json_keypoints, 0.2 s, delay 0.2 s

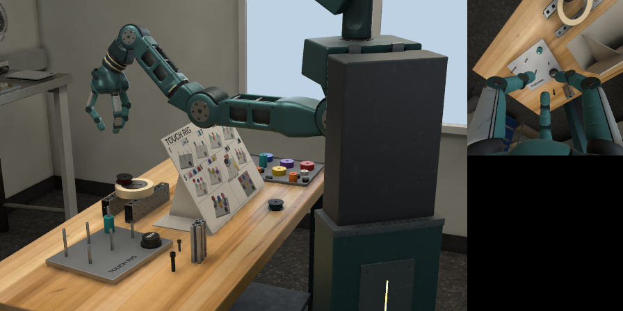R 466 487 319, 0 1 -100, -30 -95 -1, 39, tips 0 -28 152, 24 14 152, -24 14 152. Base. Camera -1250 564 780, 93 -22 -31, -23 -97 -1
{"arm": {"points": [465.3, 485.9, 438.8, 474.7, 514.7, 319.0, 456.9, 458.6, 318.6], "thumb": [0.0, -28.0, 152.0], "index": [24.0, 13.8, 152.3], "middle": [-23.8, 13.8, 152.2]}, "base": [0.0, 0.0, 0.000]}

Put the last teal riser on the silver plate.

{"arm": {"points": [466.2, 484.2, 449.7, 475.5, 512.9, 329.8, 457.6, 456.6, 329.5], "thumb": [0.0, -28.1, 152.0], "index": [24.0, 14.0, 152.3], "middle": [-23.6, 14.3, 152.1]}}
